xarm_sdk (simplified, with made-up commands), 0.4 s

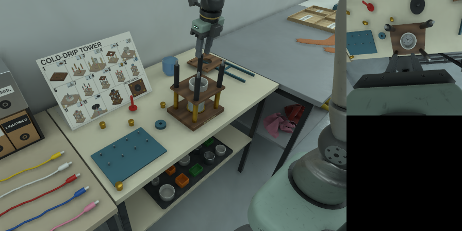R 547 -26 308, 10 1 -99, 2 -100 0, 36. Base. Camera 30 561 690, 57 -49 -66, -65 -76 1
arm.set_servo_cartesian([546.6, -26.3, 308.2, -179.7, -6.0, 0.9])
arm.set_gripper_position(276)
base.move(0.0, 0.0, 0.0)

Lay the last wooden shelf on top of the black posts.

arm.set_servo_cartesian([610.9, -111.3, 313.6, -179.8, -16.5, 1.9])
arm.set_gripper_position(608)
base.move(0.0, 0.1, 0.0)
